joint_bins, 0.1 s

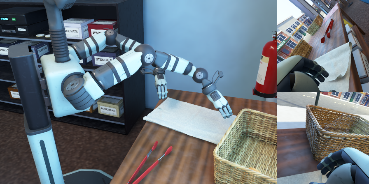R joints 118 1 0 60 48 -27 79, 668 -387 77, 49 -9 -87, -23 -97 -3, 27, tips 12 20 105, 17 59 105, 3 59 105, -11 60 102. L joints 109 10 54 75 2 -47 -93, 494 -89 57, -7 -25 -97, 28 92 -26, 28, tips 12 -19 105, 17 -60 105, 4 -60 105, -11 -60 102. Torso joints 604. Camera -61 -1083 673, 36 81 -46, 91 -42 -4

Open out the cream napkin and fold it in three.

131 129 127 131 121 129 118 87 128 128 128 128 128 128 128 128 128 128 128 128 129 127 127 126 129 127 128 90 128 128 128 128 128 128 128 128 128 128 128 128 128
